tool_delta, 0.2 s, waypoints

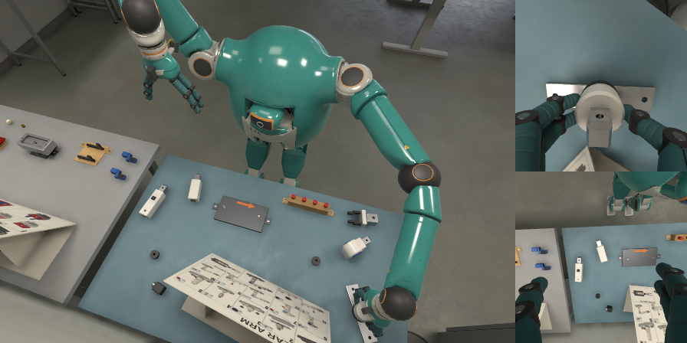R -238 540 561, 0 100 0, 96 0 -28, 126, tips 0 -75 146, 12 74 147, -12 74 147. L 304 918 74, 1 100 0, 18 0 -98, 45, tips 0 31 145, 12 -32 146, -12 -31 146. Base. Camera 967, -1 85 52, 100 1 0

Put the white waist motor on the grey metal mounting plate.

R501500499500500500500 L500500473500498500485t500469488i500527492m500525493 B500500500
